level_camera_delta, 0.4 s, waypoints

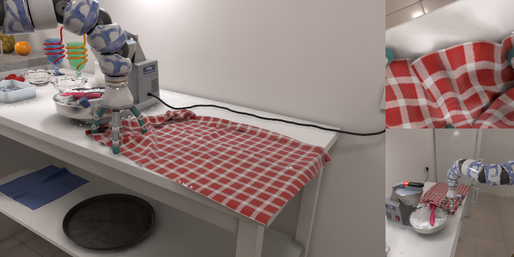R -196 392 930, -1 100 1, -11 -1 99, 142, tips 0 -81 147, 70 40 147, -70 40 147. Camera 406, 1 36 93, 100 -3 0

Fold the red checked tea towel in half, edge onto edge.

R500502499499500499499t500500500i499498501m502498501
